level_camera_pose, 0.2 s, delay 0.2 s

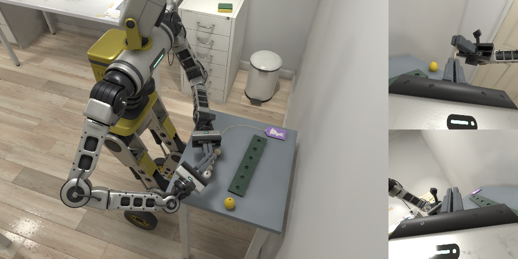R 58 856 583, 66 -24 71, 75 30 -60, 3. L 56 902 609, 8 -9 -99, -100 -5 -8, 3. Base. Camera 1021, 0 77 64, 100 0 0
R514714396566476571575530440003 L514725402508491401400495492003 B500500500

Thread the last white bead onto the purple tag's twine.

R514714396566476571575530440026 L514725402508490401400496492000
